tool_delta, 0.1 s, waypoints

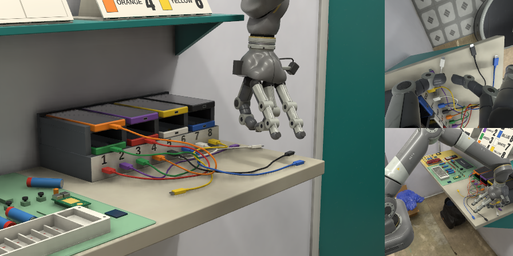R 139 301 1342, -6 100 -6, 44 -2 -90, 10, tips 0 -18 158, 30 125 157, 0 15 160, -30 125 157. Camera 352, 0 22 98, 100 1 0

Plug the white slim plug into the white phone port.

R520487508500497515501t500500500i500501500m500500500r500500500
